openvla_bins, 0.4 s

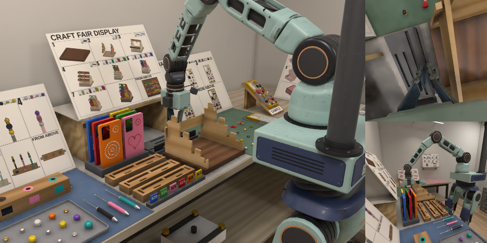R -26 57 1412, 0 94 35, 74 23 -63, 5. Base. Camera 575, 0 -94 -34

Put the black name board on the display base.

131 92 112 128 128 128 0 128 128 128
